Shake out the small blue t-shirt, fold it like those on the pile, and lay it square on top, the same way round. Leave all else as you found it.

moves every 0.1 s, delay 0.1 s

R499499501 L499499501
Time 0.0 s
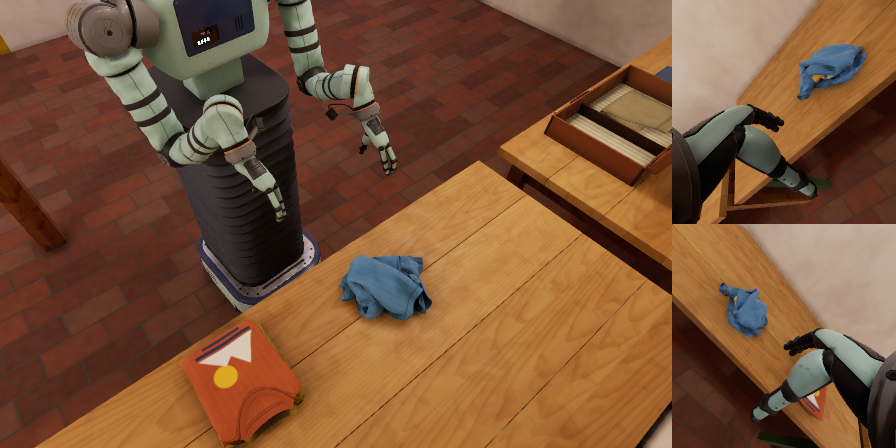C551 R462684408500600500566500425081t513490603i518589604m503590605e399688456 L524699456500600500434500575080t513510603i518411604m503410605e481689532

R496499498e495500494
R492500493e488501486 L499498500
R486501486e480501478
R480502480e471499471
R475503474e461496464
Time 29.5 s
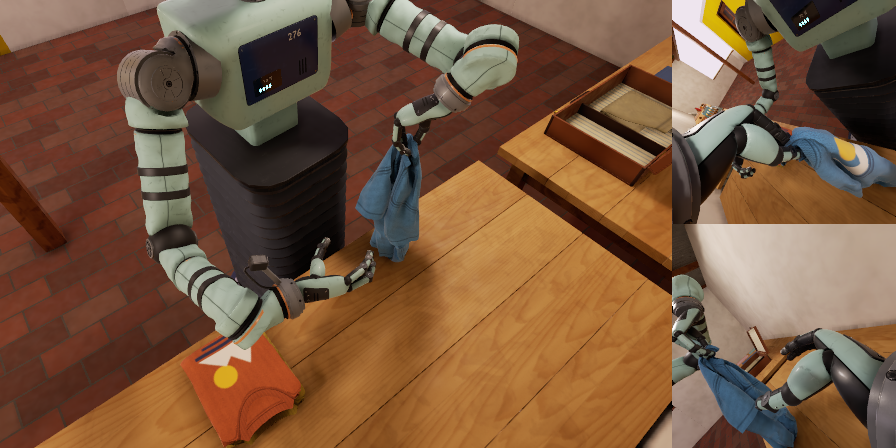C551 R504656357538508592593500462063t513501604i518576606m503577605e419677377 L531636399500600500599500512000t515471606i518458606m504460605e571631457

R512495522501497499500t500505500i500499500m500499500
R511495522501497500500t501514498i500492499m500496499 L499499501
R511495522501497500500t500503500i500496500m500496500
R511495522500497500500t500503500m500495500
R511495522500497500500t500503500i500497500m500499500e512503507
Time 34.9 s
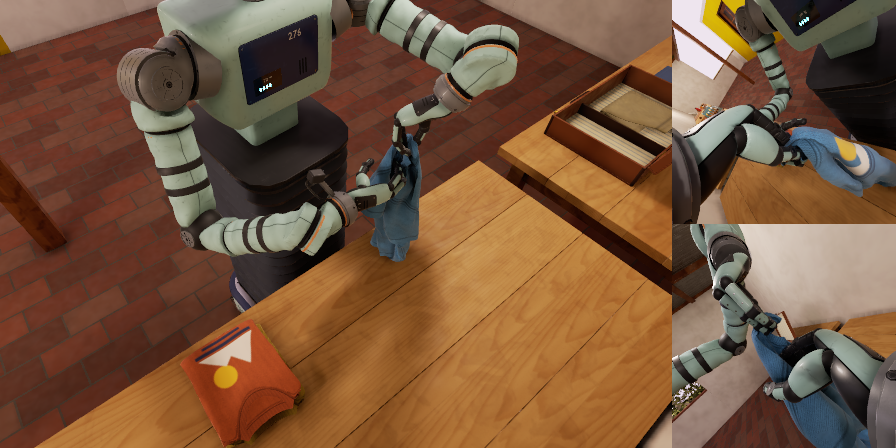C551 R521650401523504597597500477031t513518604i518562605m504561605e429684391 L531636399500600500599500512000t515471606i518458606m504460605e571631457

Rt500504500i500496500m500495500
Ri500496500m500495500
Rt500503500i500496500m500495500
Rt500503500i500496500m500495500
Rt500504500i500496500m500495500
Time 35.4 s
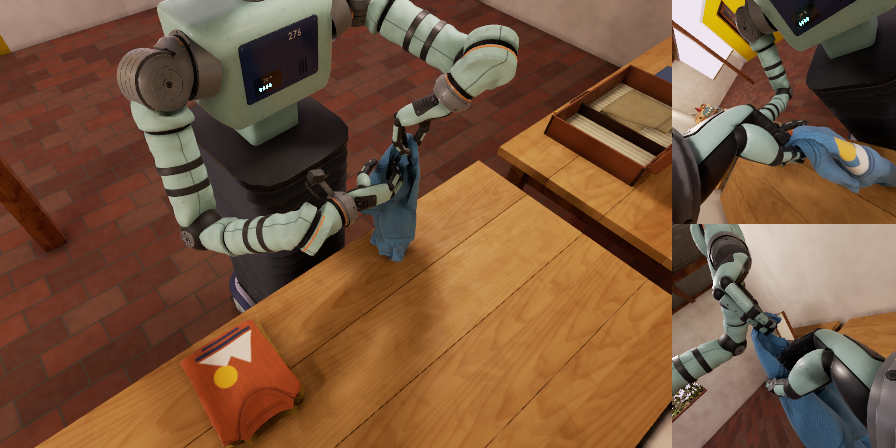C551 R521650401523504597597500477020t513522604i518556605m504554605e429684391 L531636399500600500599500512000t515471606i518458606m504460605e571631457

Ri500496500m500495500
Rt499504500i500496500m500495500
Rt499504500i500496500m500495500
Rt500504500i500495500m500495500
Rt500504500i500495500m500495500
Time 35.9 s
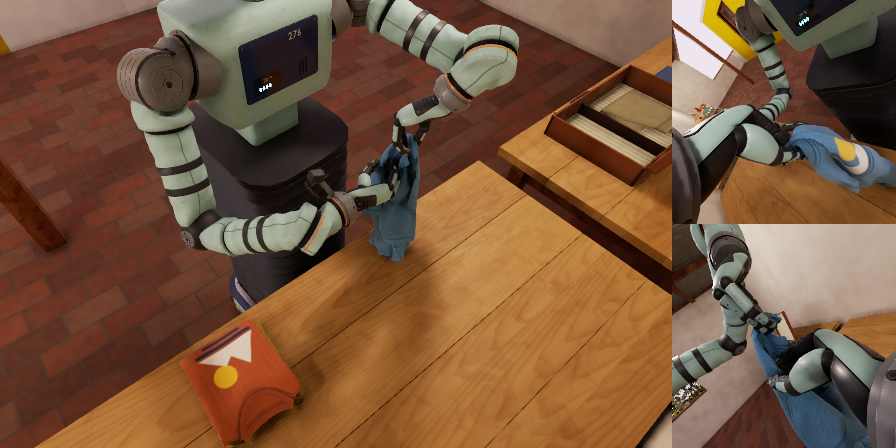C551 R521650401523504597597500477008t513528604i518550605m504547605e429684391 L531636399500600500599500512000t515471606i518458606m504460605e571631457

Rt500504500i500495500m500495500
Rt500504500i500495500m500495500
Rt500505500i500495500m500495500
Rt500505500i500494499
Rt500507500i500493498m500496499
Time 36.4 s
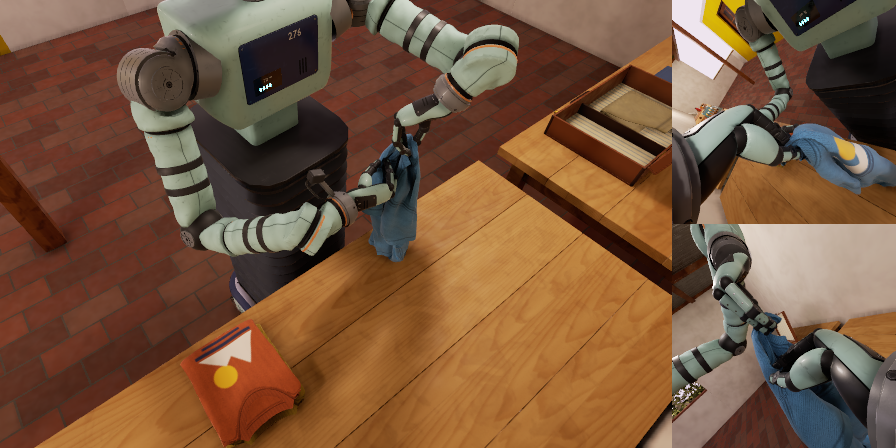C551 R521650401523504597597500477000t513531605i518545606m503541606e429684391 L531636399500600500599500512000t515471606i518458606m504460605e571631457

Rt500507498i500495498
Rt502520493i498487495m501492496
Rt504531485i497480490m501488493
Rt505536480i497476487m501486491
hold
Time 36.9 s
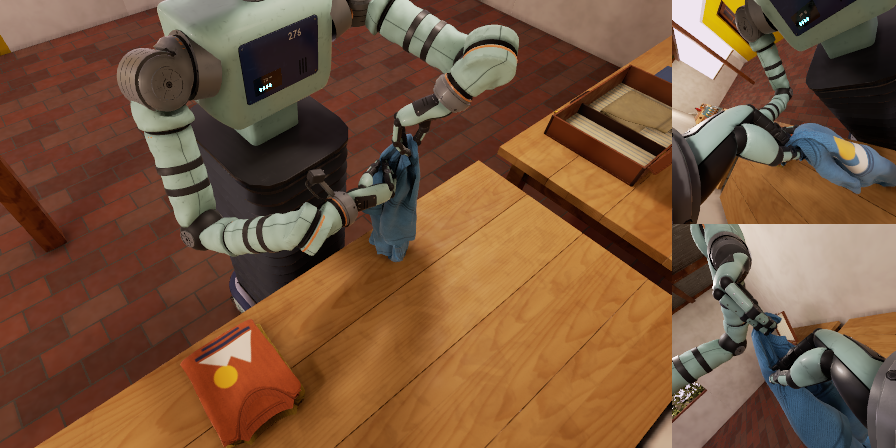C551 R521650401523504597597500477000t512532606i517542605m504540607e429684390 L531636399500600500599500512000t515471606i518458606m504460605e571631457

Rt505535481
hold
hold
hold
hold
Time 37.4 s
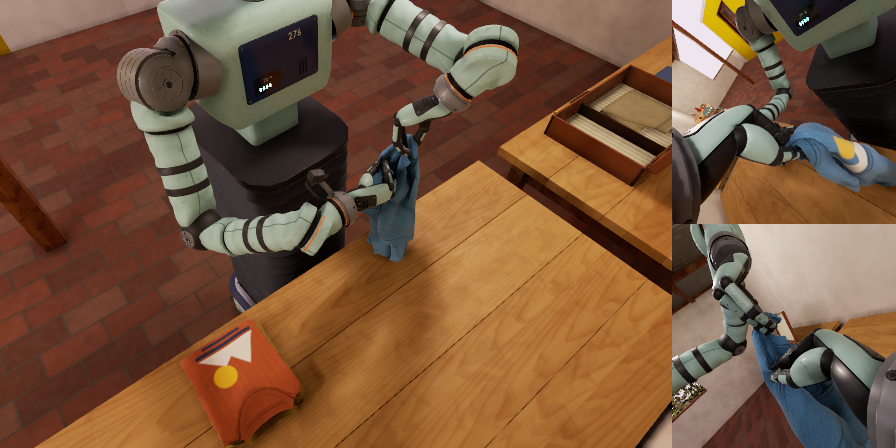C551 R521650401523504597597500477000t513533605i518542605m504540606e429684391 L531636399500600500599500512000t515471606i518458606m504460605e571631457

hold
hold
hold
hold
hold
hold
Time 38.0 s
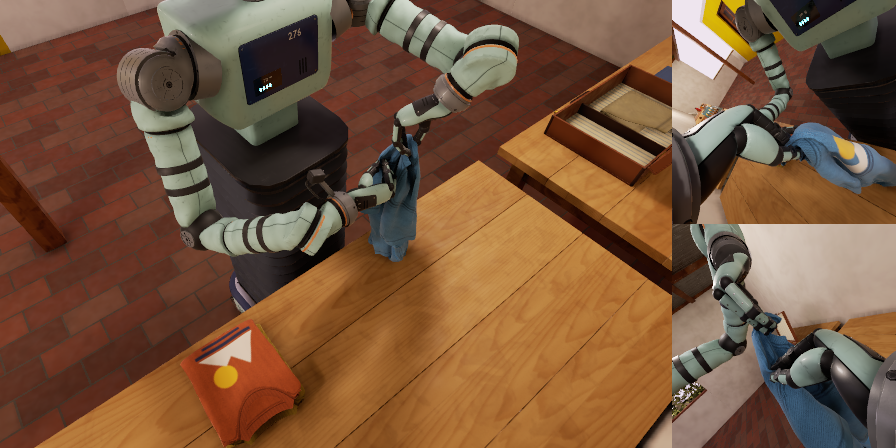C551 R521650401523504597597500477000t513533605i518542605m504540606e429684390 L531636399500600500599500512000t515471606i518458606m504460605e571631457

hold
hold
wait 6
Lt502466483i497521489m501509495
Lt499483492i499505497m500496499
Lt498508499i500484501m500480501
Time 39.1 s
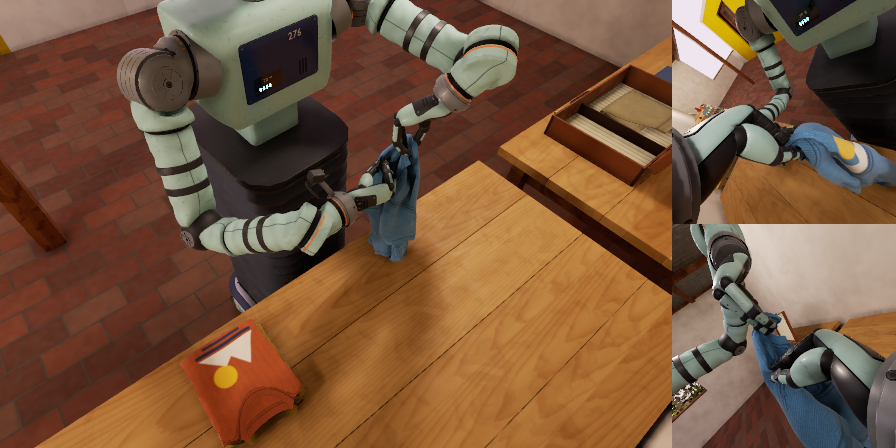C551 R521650401523504597597500477000t513533605i518542605m504540606e429684390 L531636399500600500599500512000t515471606i518458606m504460605e571631457

Lt498521499i500475500m501471501
Lt498526499i499476499m501477500
Lt499519499i499482498m501484499
Lt499508499i500492499m501494499
Lt500501500
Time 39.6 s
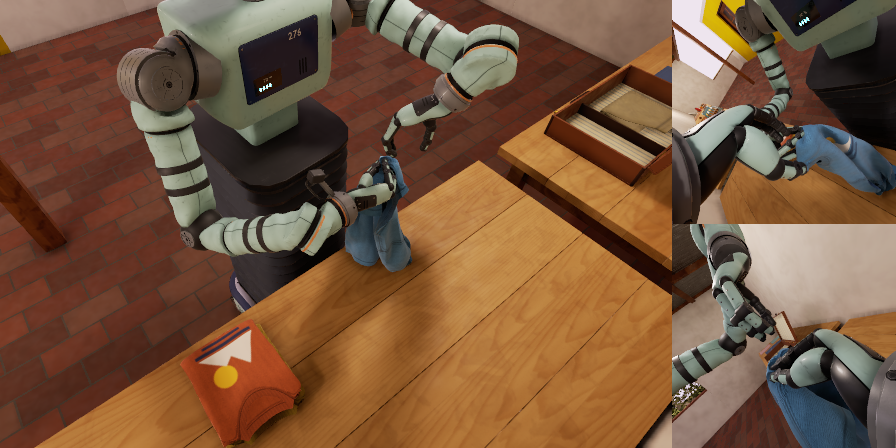C551 R521650401523504597597500477000t513533605i518542605m504540606e429684391 L531636399500600500599500512046t513491604i517432605m503432605e571631457

hold
hold
hold
hold
hold
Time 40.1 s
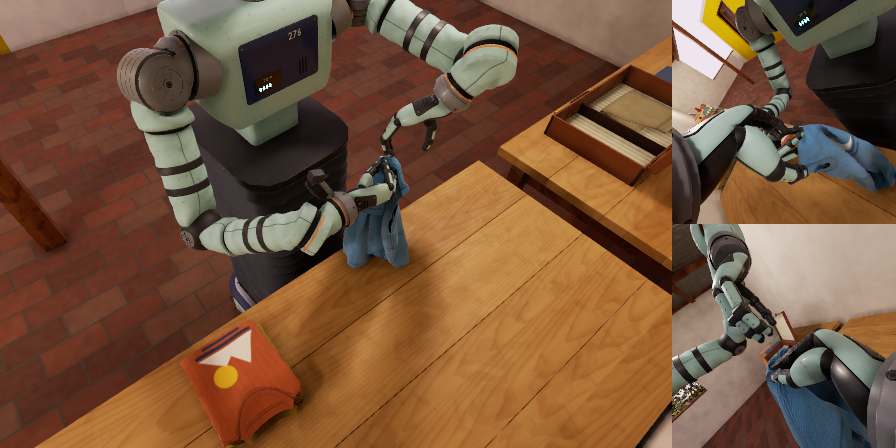C551 R521650401523504597597500477000t513533605i518542605m504540606e429684391 L531636399500600500599500512050t513492604i518429605m504429605e571631457

hold
L500497502
L501492502
L503488503
L505484504
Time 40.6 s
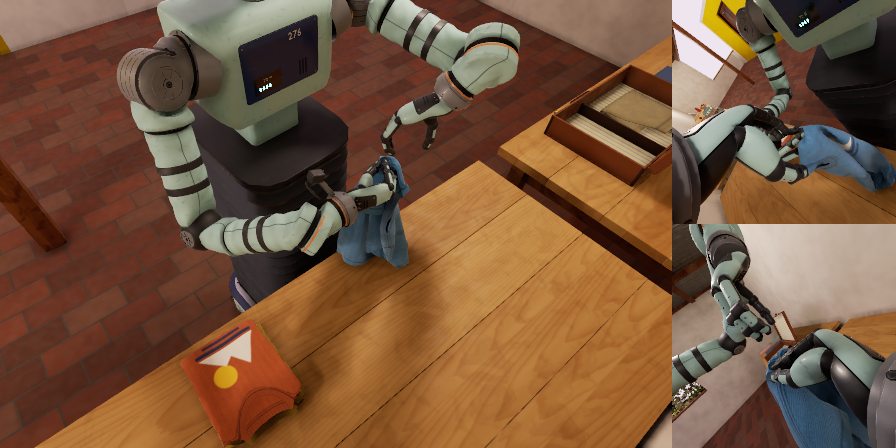C551 R521650401523504597597500477000t513533605i518542605m504540606e429684391 L532635399500600500599500512050t513492604i518429605m504429605e571630457

L505482504
L505482504
L506483504
L504485504
L502489503
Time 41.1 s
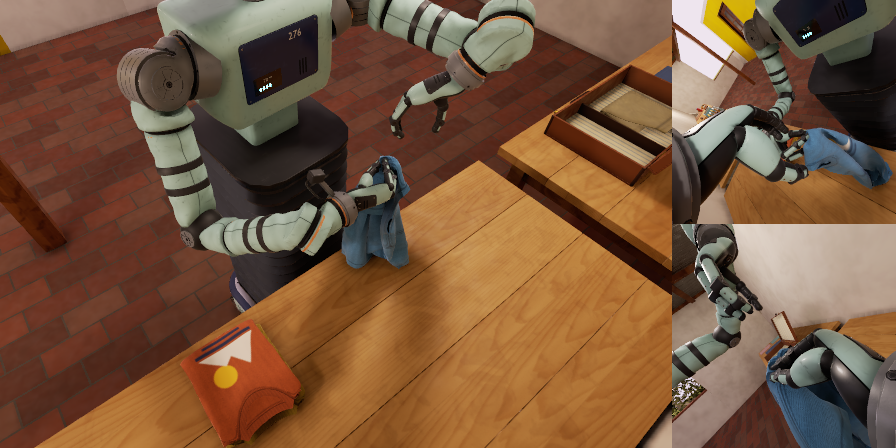C551 R521650401523504597597500477000t513533605i518542605m504540606e429684391 L535626401500600500599500512050t513492604i518429605m504429605e574622459

L501494502
hold
hold
hold
hold
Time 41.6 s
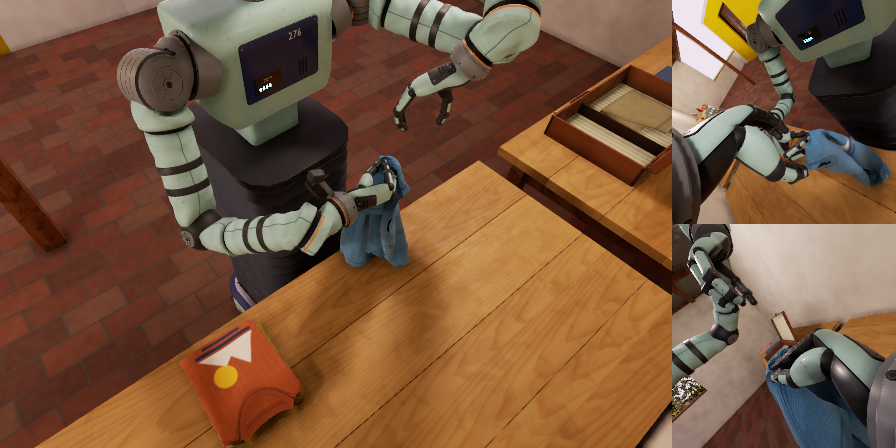C551 R521650401523504597597500477000t513533605i518542605m504540606e429684391 L536624401500600500599500512050t513492604i518429605m504429605e575620459

hold
L498499500
hold
hold
hold
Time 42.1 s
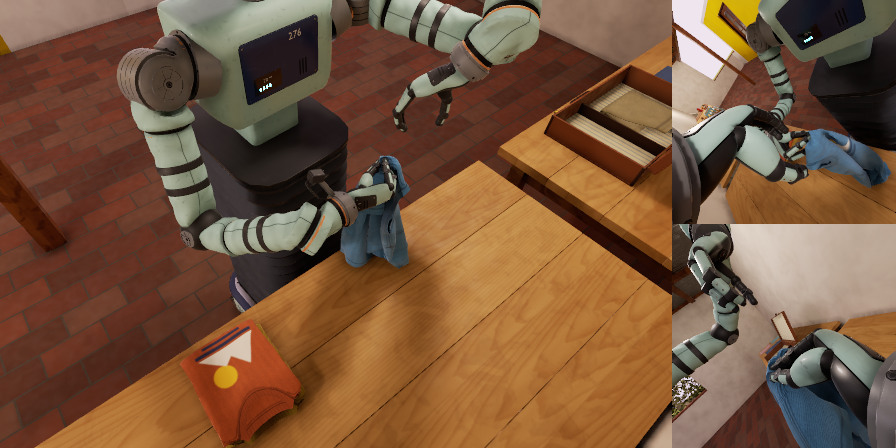C551 R521650401523504597597500477000t513533605i518542605m504540606e429684391 L536624401500600500599500512050t513492604i518429605m504429605e574620459

hold
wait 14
R499497501499500500500 L501499503501498500500t500506500i500495500m500494500
R499496500 L504499504501496501500t500509500i500492500m500491500
R499495500498500501500 L506498505502494501500t500508500
R499495500496500501500 L508498507502493501500
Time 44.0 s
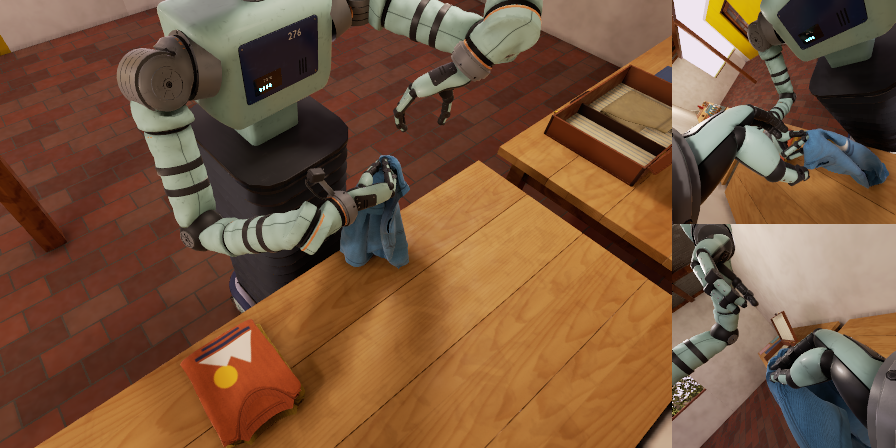C551 R521649401523505597597500477000t513533605i518542605m504540606e429684390 L537624402499600501599501515059t513496604i518425605m504425605e575620460

R499494499496500500500 L510499508503491501500e505504510
R499492498495500500500 L512500509504489502500
R499491498494500500500 L514500510504488502500
R498491498494500500500 L516500511505486502500
R498490497494500500500 L516500511506485502500
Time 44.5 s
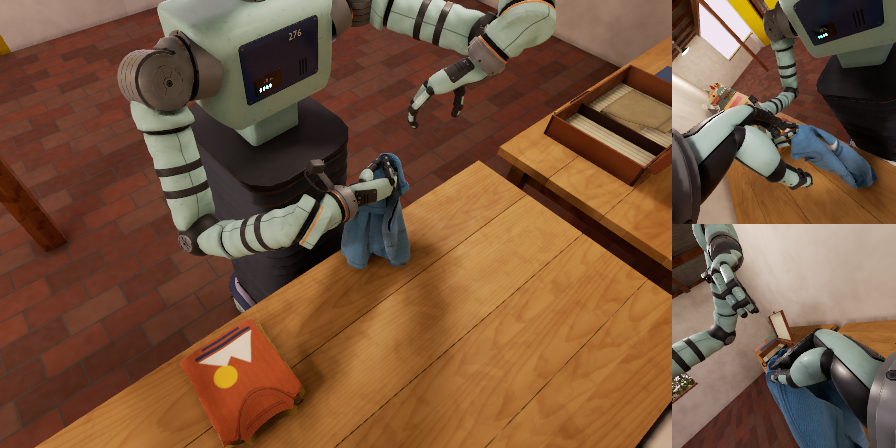C551 R521646400523513596597498477000t513533605i518542605m504540606e430682385 L543624406495600507594502533067t513501604i518421605m504421605e579621467

R498489497493500500500 L516500511506484503500
R498489497493500501500 L516501510505483503500
R498490497493500501500e505491489 L515502509505483503500
R498490497493499500500 L512502507506484503500
R498489497493499500500 L510502506506484503500
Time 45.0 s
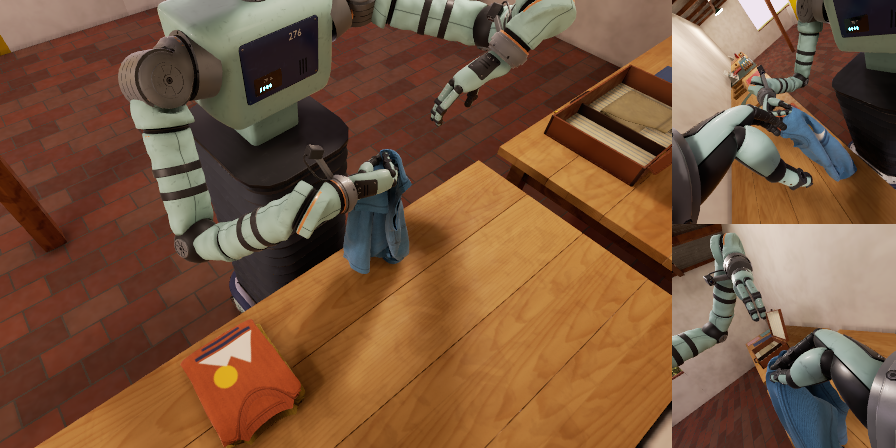C551 R520642398523526594597497477000t513533605i518542605m504539606e431677378 L552625412486598514579502561067t513501604i518421605m504421605e582621479

R498489497493500500500 L509503504505485506500e502507512
R498489497493500500500 L508504503504487511500e501511511
R498489497492500501500 L508504503503488513500e500514512
R498489497492500501500 L508505503503488513500
R498490497493500500500 L508508503503488513500
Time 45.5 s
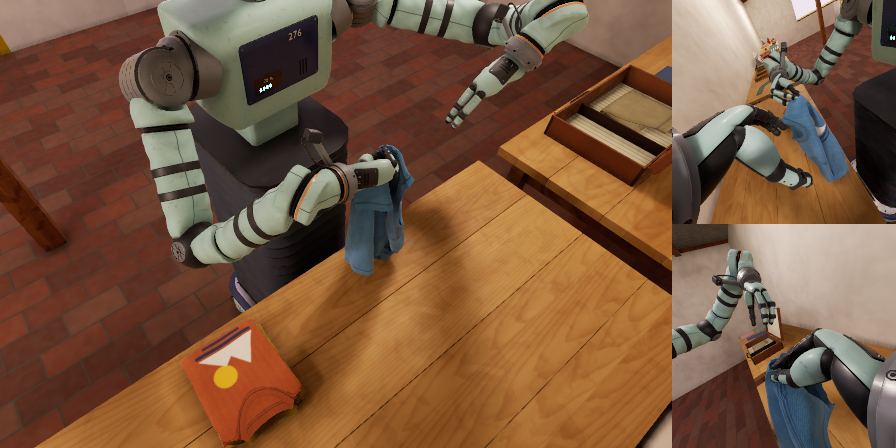C551 R520637396522539589597494478000t513533605i518542605m504539606e433671371 L557628414466593517560507580067t513501604i518421605m504421605e583625486

R498489498493500500500 L507509503502489513500
R498489497493500500500 L506509503502489514500
R497489497493500500500 L506511503503488514500
R497490497493500501500 L507513502503488513500
R498490497493500501500 L506514502503489513500
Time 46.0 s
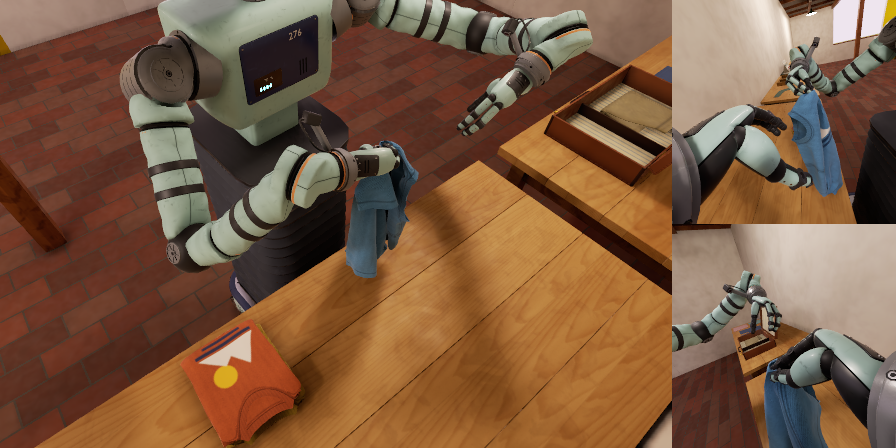C551 R519632393522551583597491479000t513533605i518542605m504539606e434664364 L561633415440579511537515592067t513501604i518421605m504421605e582634495

R498489497493500500500 L505514502503489514500
R498489497493500500500 L505515502503488514500
R498489497492500500500 L505516502502488513500
R498489497492500500500e505487493 L504517502502488513500
R497490497493500501500e505488494 L504518502503488513500
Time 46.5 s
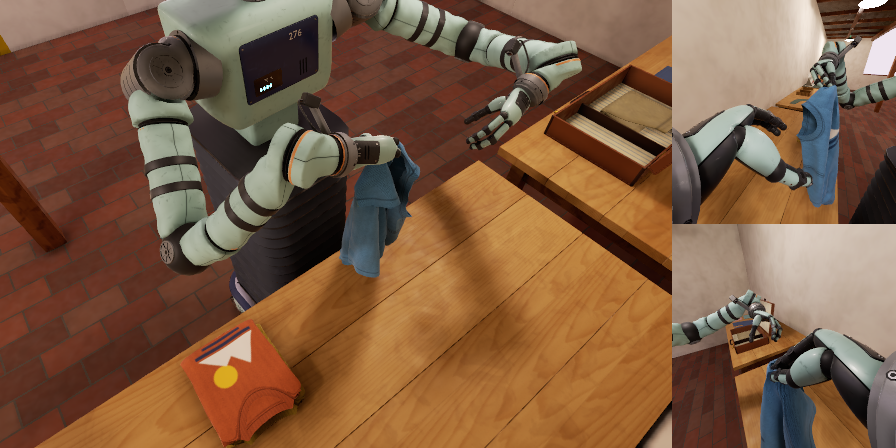C551 R519628391522563575598489481000t513534605i518542605m504539606e435656358 L564641415421561499511517598067t513501604i518421605m504421605e579644503

R497490497493500501500e503487492 L504520502503489513500
R498489497493500500500 L503520501503489513500
R498489497493500500500 L502520501503488513500
R498490497493500500500 L502520501502489513500
R497491498493500500500 L501519501502490512500
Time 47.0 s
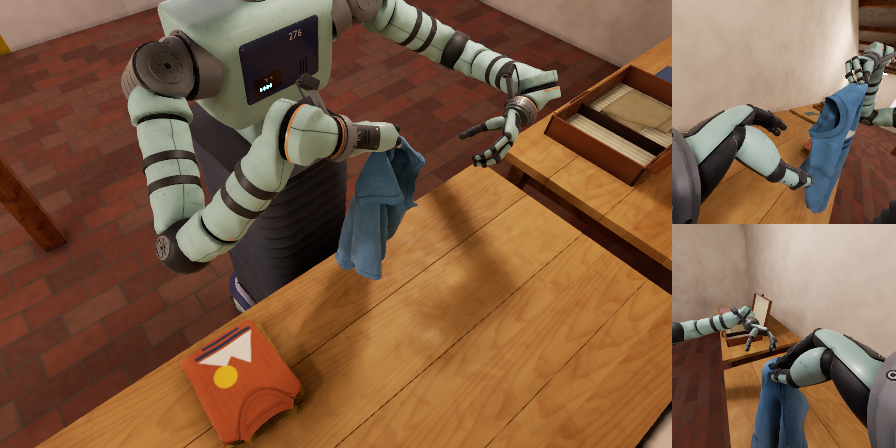C551 R519623389521572566598488482000t513534605i518542605m504539606e437649354 L567652416410539482485511598067t513501604i518421605m504421605e573654511

R498492499494500501500 L501516500502491510500
R498492499495500501500 L500514500502492509500
R498494498496500500500 L500513500502493507500
R498495498497500500500 L500511500501494506500
R498495499498500500500 L499508500501496505500
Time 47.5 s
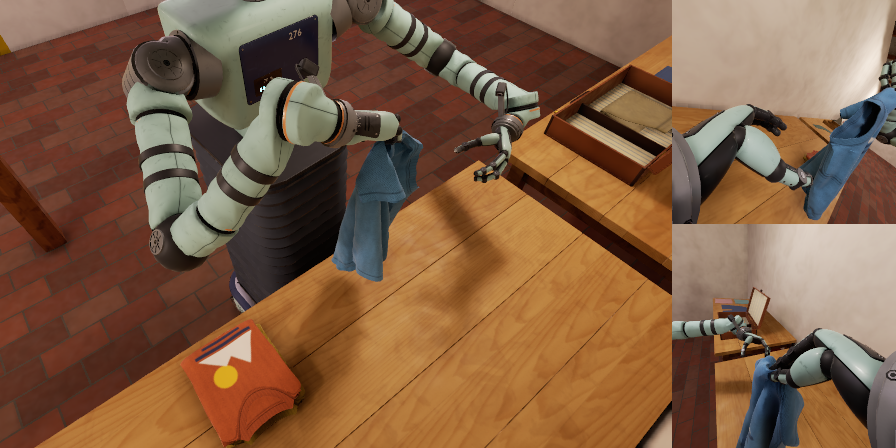C551 R518620388520579557598487484000t513534605i518542605m504539606e438642351 L568661415408522468468503595067t513501604i518421605m504421605e566662515

R498496500498500500500 L499505500501497503500
R498497500
hold
L498498500500500500500
hold
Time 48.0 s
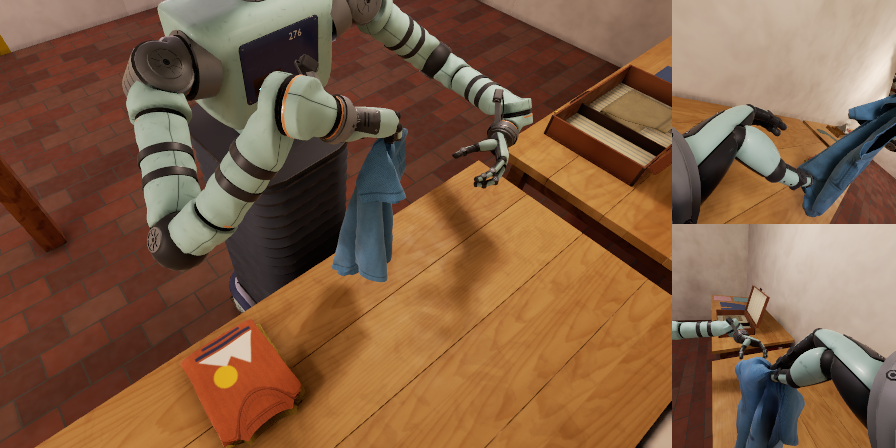C551 R518619387520581555598486484000t513534605i518542605m504539606e438641350 L568664415409518464463500593067t513501604i518421605m504421605e564664516

hold
hold
hold
hold
hold
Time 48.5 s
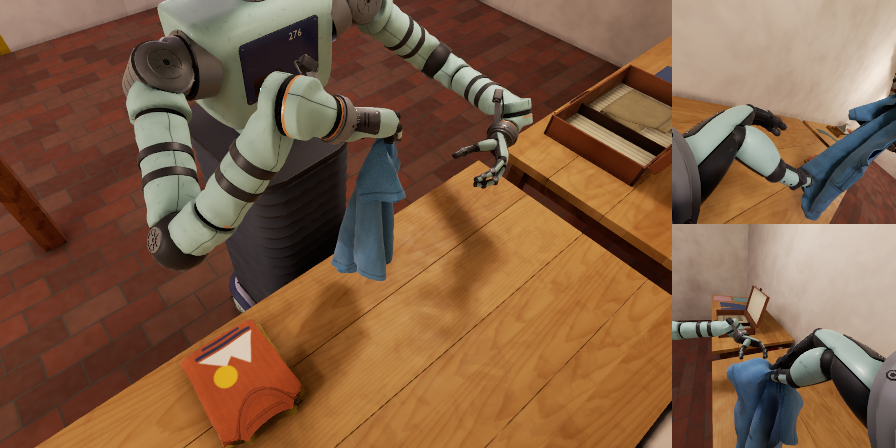C551 R518619387520581555598486484000t513534605i518542605m504539606e438641350 L568664415409518464463500593067t513501604i518421605m504421605e564664516

hold
hold
hold
hold
hold
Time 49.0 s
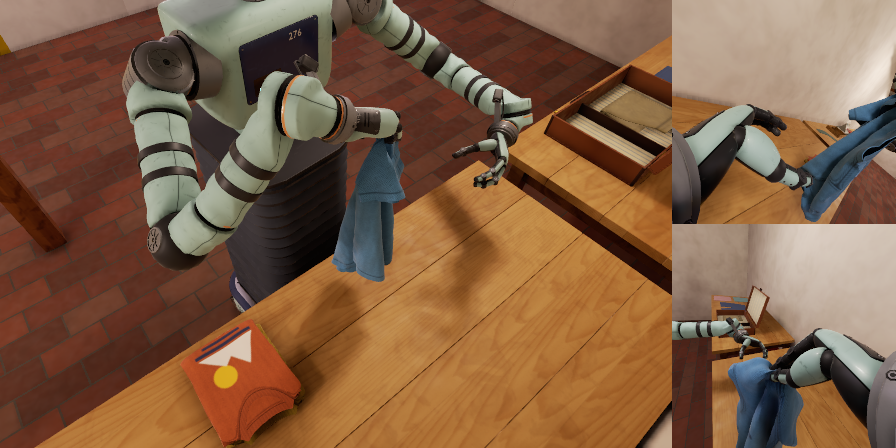C551 R518619387520581555598486484000t513534605i518542605m504539606e438641350 L568664415409518464463500593067t513501604i518421605m504421605e564664516

hold
hold
hold
hold
hold
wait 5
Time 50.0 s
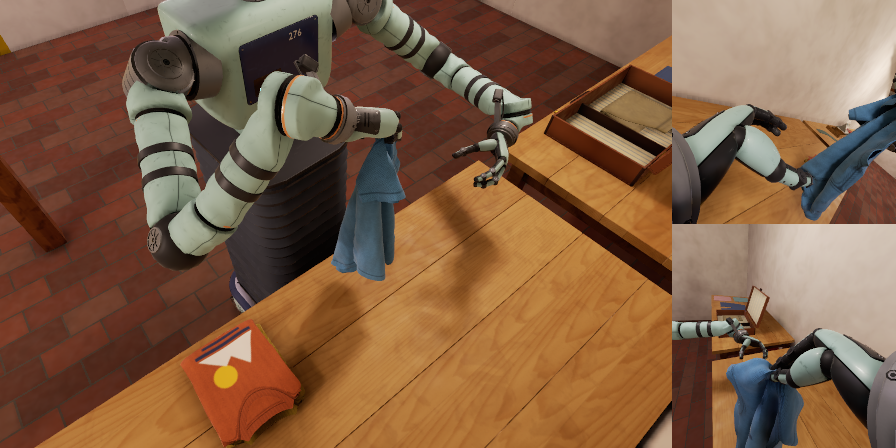C551 R518619387520581555598486484000t513534605i518542605m504539606e438641350 L568664415409518464463500593067t513501604i518421605m504421605e564664516

L490503501500498501500t500498500i500503500m500502500
L480508500499496501500t500494500i500506500m500506500
L471512500499494502500i500506500
L464515500499493503500t500495500m500505500
L461517500498492502500t500492500i500506500
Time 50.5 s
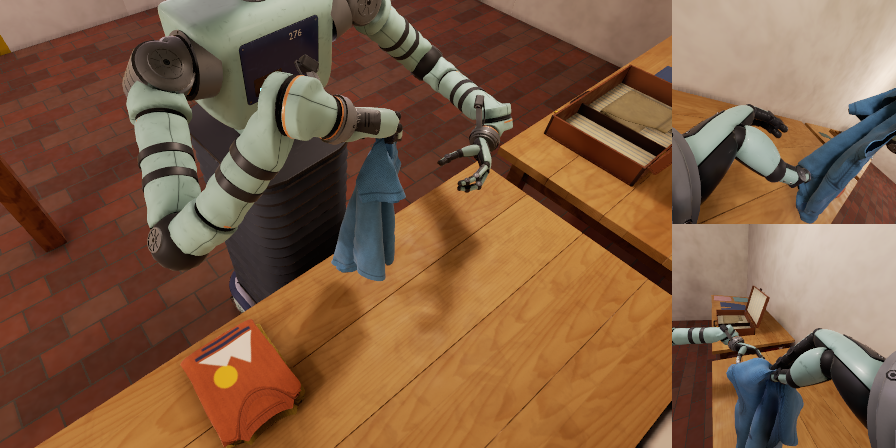C551 R518619387520581555598487484000t513534605i518542605m504539606e438641350 L559669414411515457457500590057t513496604i518427605m504426605e559668520

L461517500498492502500t500498500i500501500
L461517500498492503500e466519511
L463516500499492503500e465518509
L469512500499493502500e471513507
L476509500499495501500
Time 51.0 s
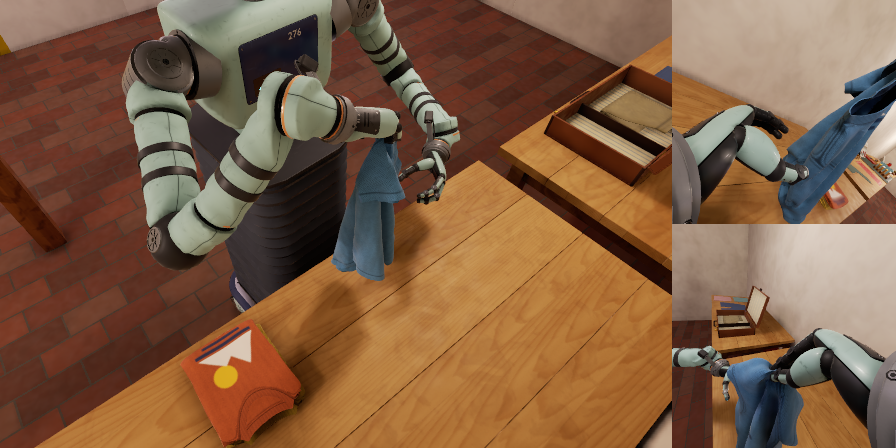C551 R518619387520581555598486484000t513534605i518542605m504539606e438641350 L538678413418509443443500582053t513493604i518428605m504427605e542678527

L487504500
hold
L500499501
hold
hold
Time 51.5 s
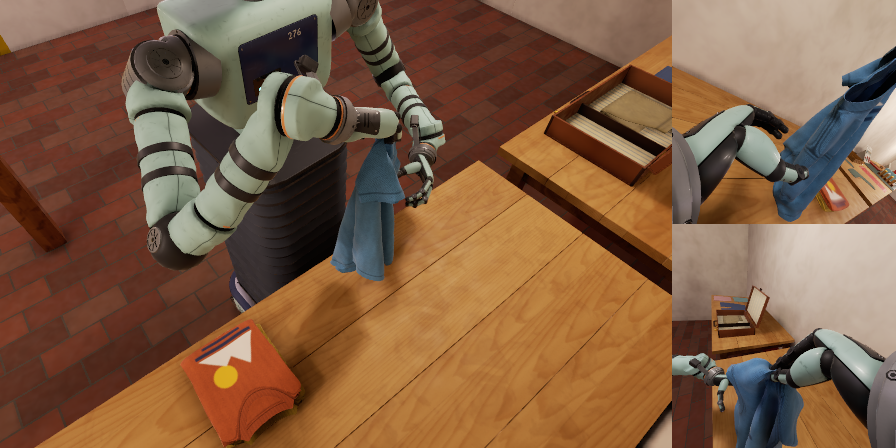C551 R518619387520581555598487484000t513534605i518542605m504539606e438641350 L534680413420508441441500580053t513493604i518428605m504427605e536680528

hold
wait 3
L497498499
L495498497
L492497495
L490496494
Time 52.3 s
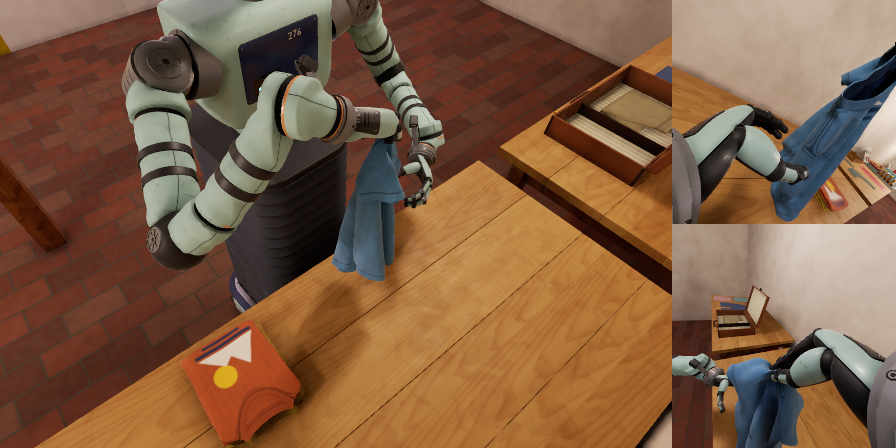C551 R518619387520581555598486484000t513534605i518542605m504539606e438641350 L533680412420508441441500581053t513493604i518428605m504427605e536681528

L490497493
L490496493
L490496493
L490496493
L490496493
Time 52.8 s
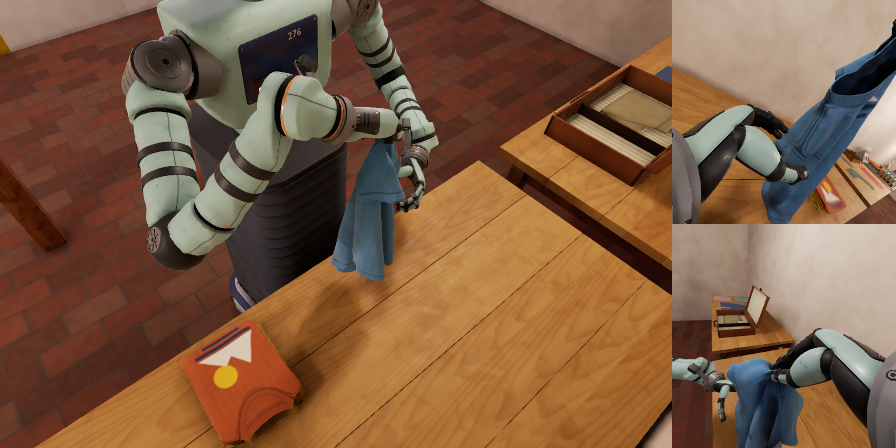C551 R518619387520581555598486484000t513534605i518542605m504539606e438641350 L528679409420509441441500581053t513493604i518428605m504427605e537681525

L490496494
L492497495
L494498497
L497498499
hold
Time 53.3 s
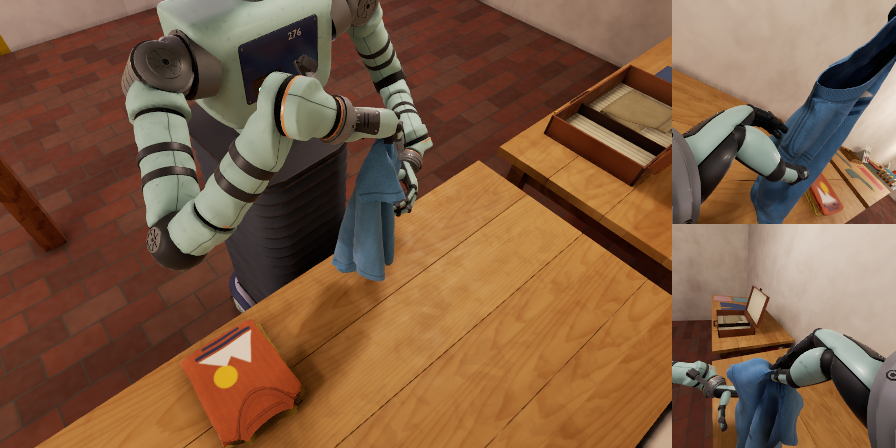C551 R518619387520581555598486484000t513534605i518542605m504539606e438641350 L524678405420508441441500581053t513493604i518428605m504427605e536683522

hold
Lt500497500i500503500m500503500
Lt500495500i500506500m500505500
hold
Lt500495500i500505500m500505500
Lt500496500i500505500m500504500
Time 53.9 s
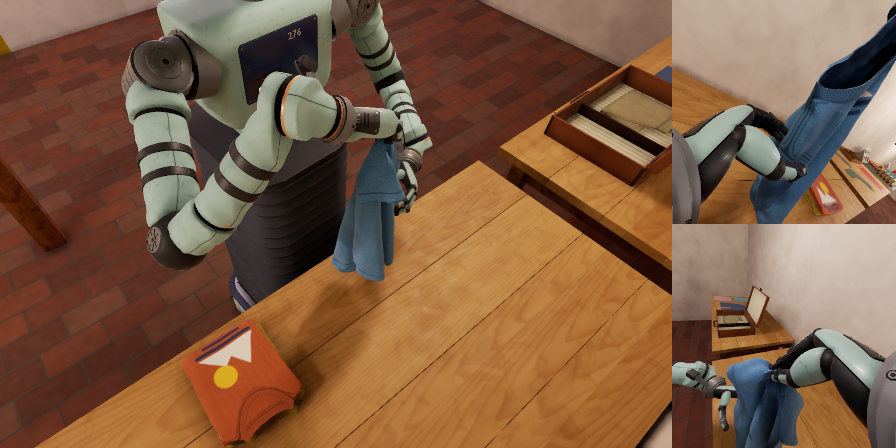C551 R518619387520581555598486484000t513534605i518542605m504539606e438641350 L524678405420509441441500581044t513489604i518433605m504432605e536683522

Lt500496500i500505500m500505500
Lt500496500i500504500m500504500
Lt500496500i500505500m500504500
Lt500496500i500504500m500504500
Lt500496500i500504500m500504500
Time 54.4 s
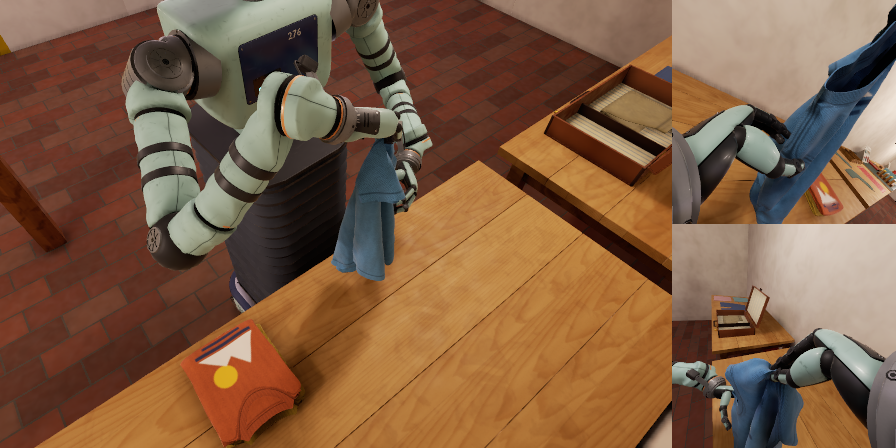C551 R518619387520581555598486484000t513534605i518542605m504539606e438641350 L524678405420509441441500581032t513484604i518440605m504438605e536683522

Lt500496500i500504500m500504500
Lt500496500i500504500m500504500
Lt500496500i500504500m500504500
Lt500496500i500504500m500504500
Lt500496500i500504500m500504500
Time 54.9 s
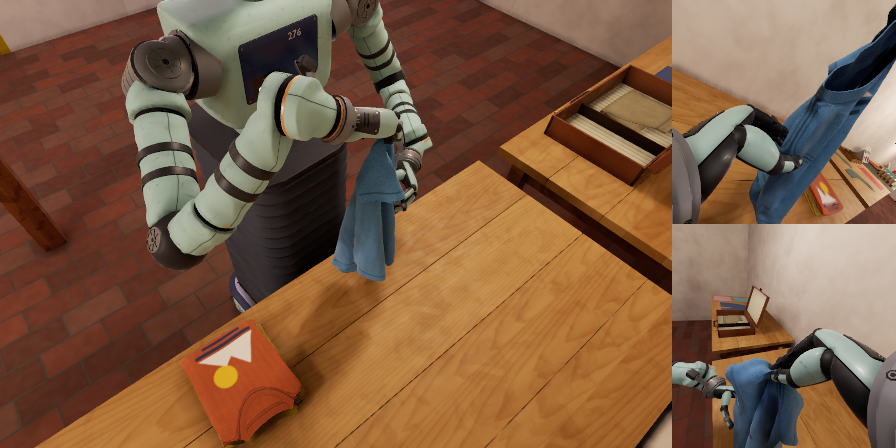C551 R518619387520581555598486484000t513534605i518542605m504539606e438641350 L524678405420509441441500581021t513478604i518446605m504444605e536683522

Lt500496500i500504500m500504500
Lt500496500i500505500m500504500
Lt499496500i500505500m500504500
Lt499495500i500505500m500504500
Lt500495500i500505500m500504500
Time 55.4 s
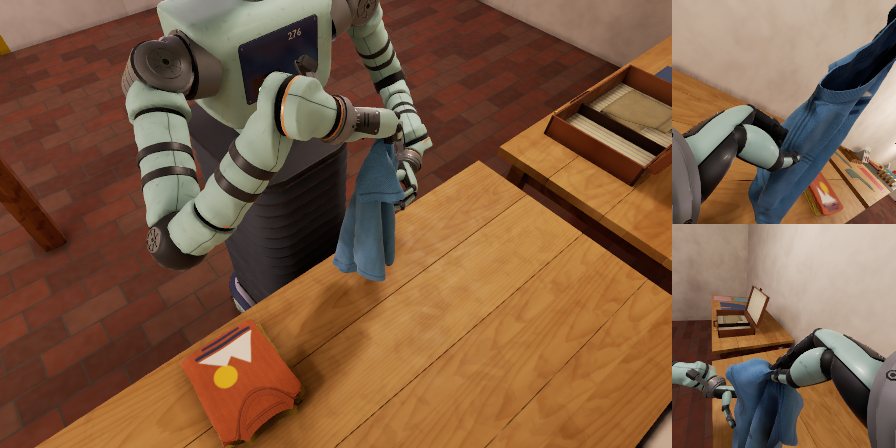C551 R518619387520581555598486484000t513534605i518542605m504539606e438641350 L524678405420509441441500581009t513473605i518452605m504450605e536683522

Lt500495500i500505500m500504500
Lt500495500i500505499m500504500
Lt500495500i500506499m500504500
Lt500494499m500505500
Lt500492499m500505500
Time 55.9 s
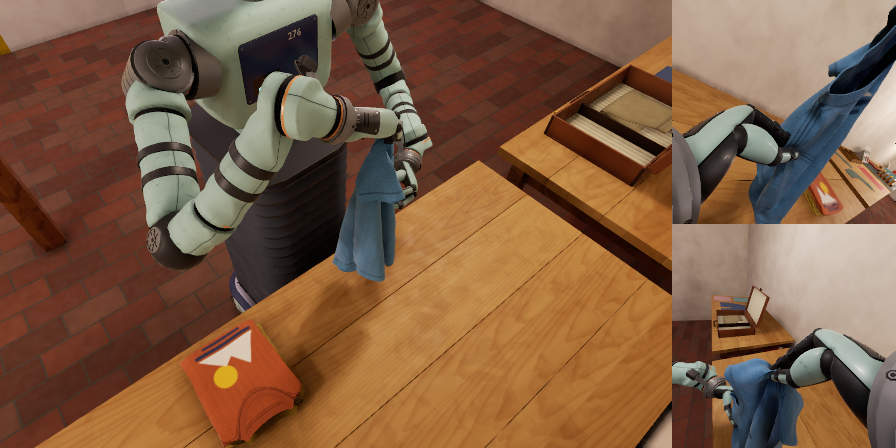C551 R518619387520581555598486484000t513534605i518542605m504539606e438641350 L524678405420509441441500581000t513469605i518457606m504455605e536683522

Lt500497499i499502500m500505500
Lt500495498
Lt501483494i498511496m500505497
Lt503471487i498518491m500508494
Lt505462481i497523488m501511493
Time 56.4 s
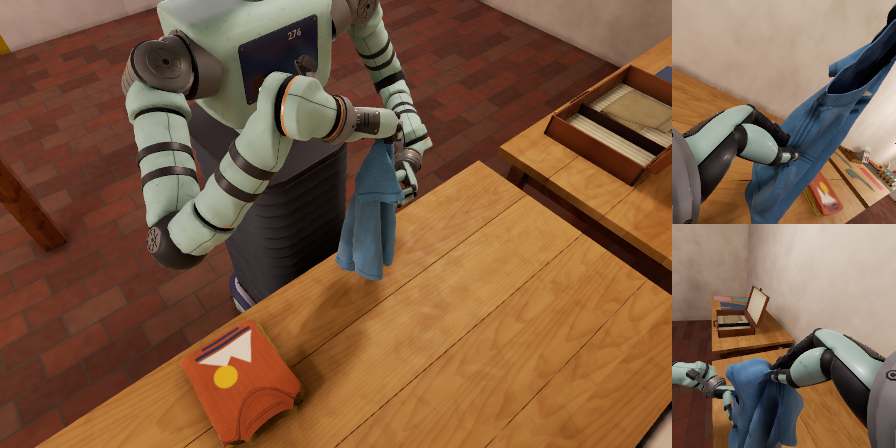C551 R518619387520581555598486484000t513534605i518542605m504539606e438641350 L524678405420509441441500581000t512469606i518458605m504459606e536683522

hold
Lm502510494
Lt505464480
hold
Lm501510494
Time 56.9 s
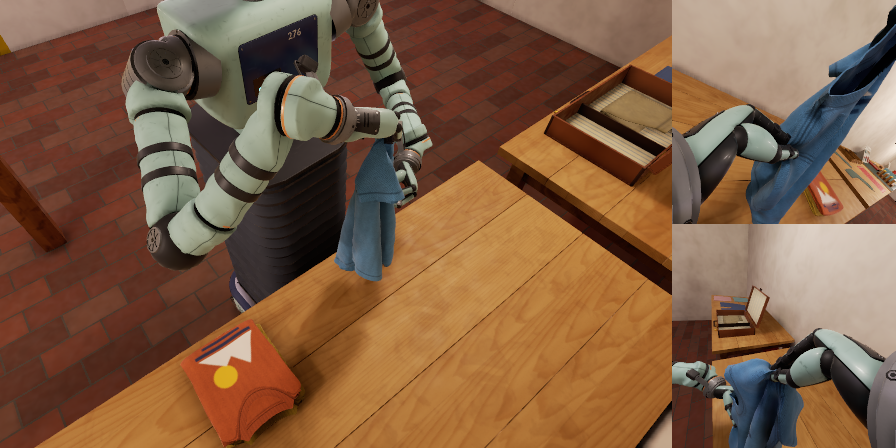C551 R518619387520581555598486484000t513534605i518542605m504539606e438641350 L524678405420509441441500581000t513467606i518458606m504460605e536683522

hold
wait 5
R499499500500501500500 L502497502500499499500
R499499499499502500500 L504495503501498497500
R498500498498504499500 L507492504503498496500
R497500496498506499500 L510490506504498495500
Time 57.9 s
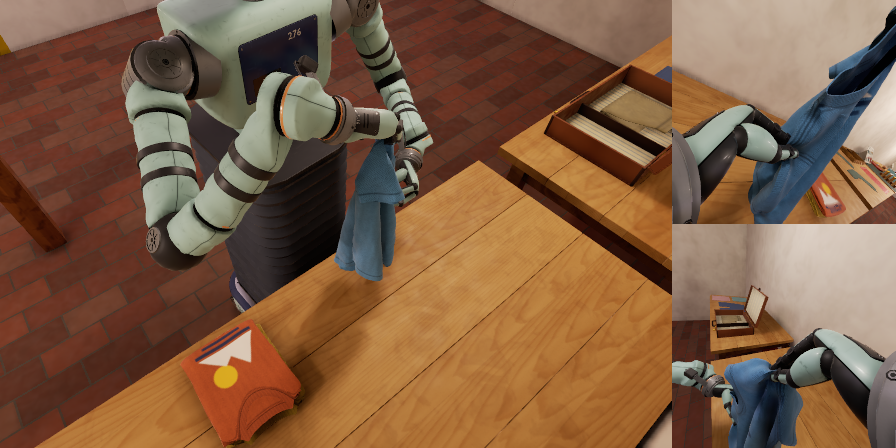C551 R518619387521581555598486483000t513534605i518542605m504539606e438641350 L525677405420510440440500580000t513467606i518457606m504460605e537682522

R496500495498507499500 L512488507504497493500
R496501495498508499500e495503500 L514485508504496491500
R496501494498509500500e495502500 L516483508505496490500
R496501493497509500500 L516482507506496490500
R496501493497509499500 L516481506506495490500
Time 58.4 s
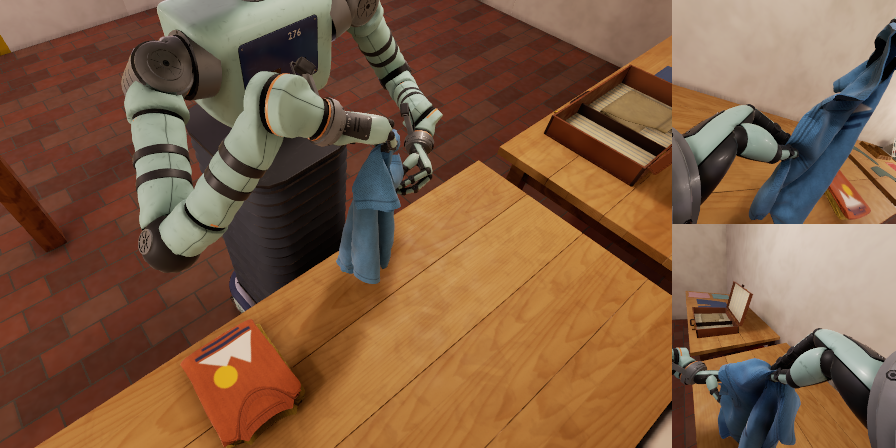C551 R517620383530582548594484469000t513534605i518542605m504539606e434641350 L533671409427527437435503576000t513467606i518457606m504460605e540680525

R496502493497510499500 L516480506506495490500
R496502493497510500500 L515479505506495489500
R496501493497510500500 L513479503506495489500
R496501493497510499500 L512479502506496490500
R496502493497509499500 L511479501506496490500
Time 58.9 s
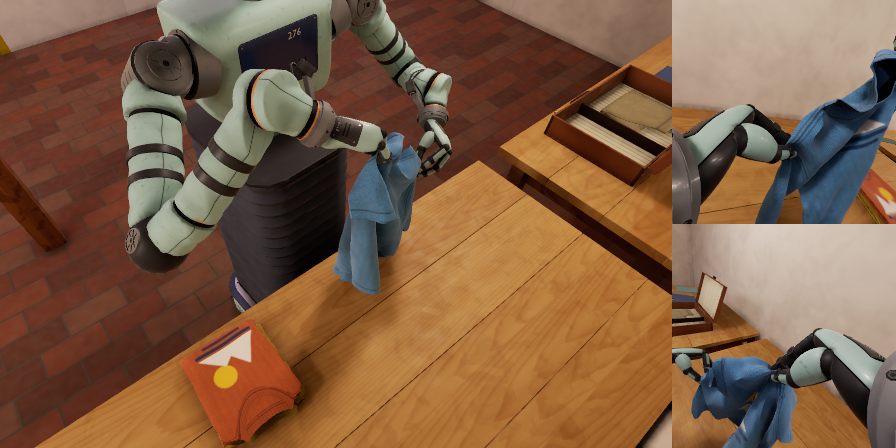C551 R515622378539584537586481453000t513534605i518541605m504539606e430640349 L542661411441548435429507570000t513467605i518457606m504460605e549676523

R497502493498509499500 L510478500505496489500
R496501494497510499500e498501500 L510477500505496489500
R496501494497510500500 L509476500505496489500
R496501494497510500500m501488493 L509476499505496489500
R496501493497510499500 L510476498505497489500e524478480
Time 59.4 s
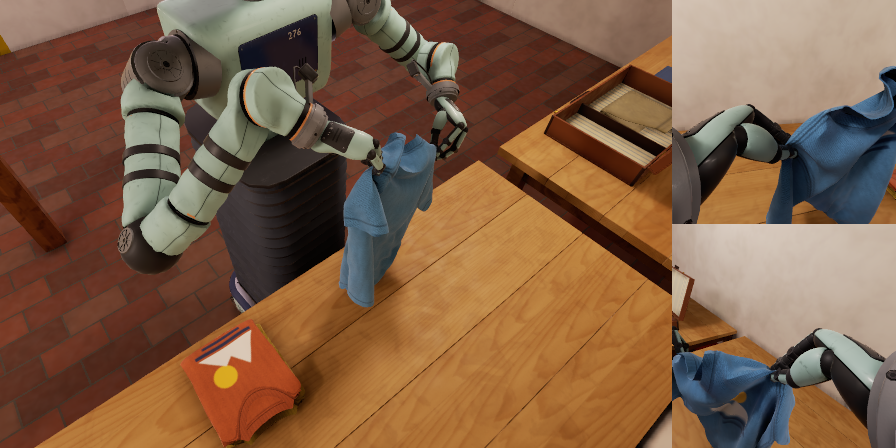C551 R514623374546585525576477439000t513534605i518541605m504539606e427640348 L549650411457565437426515566000t513467605i518457606m504460605e562667515

R496501493497510499500 L509475497505497489500e523476479
R496502493497510499500 L509474497505496488500e523471479
R497501493497510499500 L508473497505496488500e521468479
R497502494498509500500 L507474496505496489500e518469479
R496501495498508500500 L506476496505497491500e515471480
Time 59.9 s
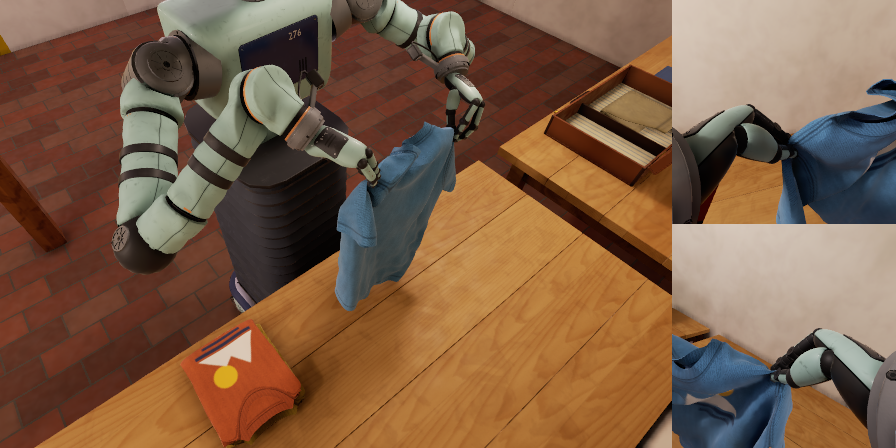C551 R513625369551585511563472427000t512534605i518541605m503538606e426639348 L555637410477578442426524562000t513467605i518457606m504460605e575652505

R497501495498507499500 L505478496504497492500
R497500496498506499500 L503482496503498493500
R498500498498505500500 L503486497502498494500
R498500499499503500500 L501489499501499496500
R499499500500502500500
